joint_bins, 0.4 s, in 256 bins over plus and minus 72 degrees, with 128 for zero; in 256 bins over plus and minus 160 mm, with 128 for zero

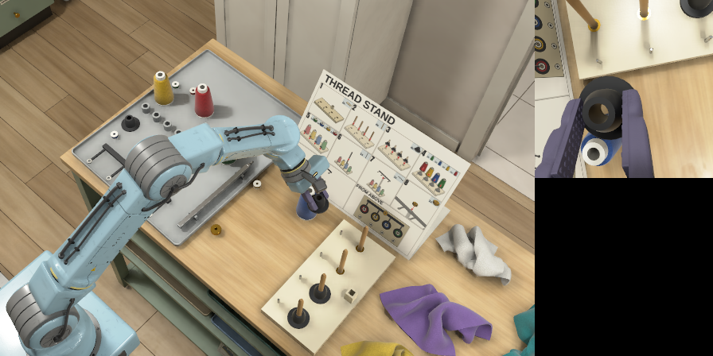R joints 13 44 3 80 -67 68 -93, 646 -239 157, 0 -61 -79, -100 0 0, 30. Torso joints 530. Base. Camera -21 -639 1464, 42 34 -84, 66 -75 2

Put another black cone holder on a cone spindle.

140 138 127 102 133 132 104 1 128 128 128 128
